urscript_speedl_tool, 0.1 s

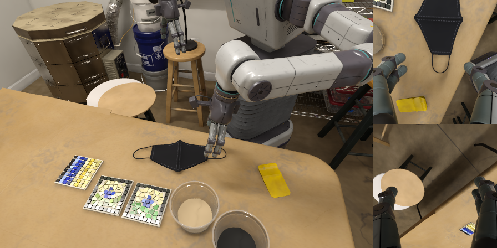R -72 346 796, 0 100 0, 48 0 -88, 126, tips 0 -75 146, 12 74 147, -12 74 147. L 48 465 424, -21 98 1, 5 0 100, 99, tips 0 59 146, 12 -57 147, -12 -57 147. Camera 1310, -3 70 72, 100 5 0

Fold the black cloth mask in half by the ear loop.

speedl(in_tool([0.000, 0.000, 0.000, 0.00, 0.00, 0.00]), a=5) # right
rq_move(0) # right
set_thumb([0.000, 0.000, 0.000]) # right
set_index([0.000, 0.000, 0.000]) # right
set_middle([0.000, 0.000, 0.000]) # right
speedl(in_tool([-0.020, -0.008, 0.049, 0.00, -0.16, 0.01]), a=5) # left
rq_move(82) # left
set_thumb([0.000, -0.022, 0.001]) # left
set_index([0.000, 0.033, 0.000]) # left
set_middle([0.000, 0.033, 0.000]) # left
